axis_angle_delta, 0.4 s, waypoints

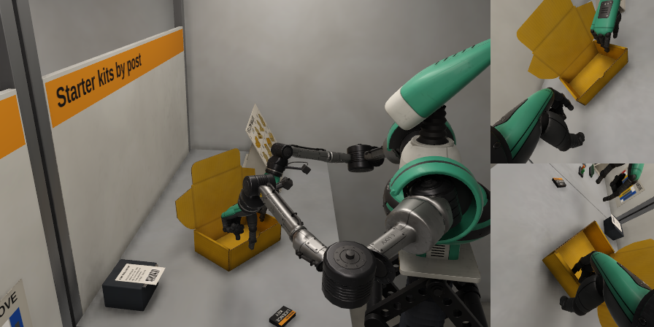R 492 -143 73, 12 -17 -98, 22 96 -14, 32, tips 15 14 124, 15 78 126, 6 44 74, -10 40 66, -21 39 59. L 482 163 153, -8 6 -100, -77 63 10, 32, tips 15 -14 124, 15 -79 126, 6 -43 75, -10 -40 66, -22 -39 60. Base. Camera 190 1163 809, 26 -89 -38, -96 -28 0

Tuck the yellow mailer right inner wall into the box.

right position: 0.1 -0.3 -0.8; rotation: 0.00 0.02 -1.00 20.3; thumb: 0.0 0.0 0.0; index: 0.0 0.0 0.0; middle: 0.0 0.0 0.0; little: 0.0 0.0 0.0
left position: 0.0 0.0 0.0; thumb: 0.0 0.0 0.0; index: 0.0 0.1 0.0; middle: 0.0 0.0 0.0; ring: 0.0 0.0 0.0; little: 0.0 0.0 0.0
base: 0.0 0.0 0.0
